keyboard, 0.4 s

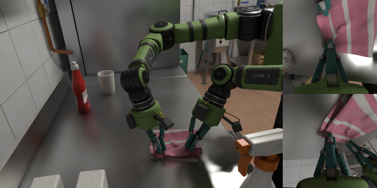R 25 445 492, 27 95 -15, 42 3 91, 6. L 118 444 494, -45 86 -22, -30 9 95, 5. Camera 476, -3 46 89, 100 7 0

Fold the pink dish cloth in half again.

R> a8 r1 w2 k2 e3 L> a7 s7 k4 j1 x5
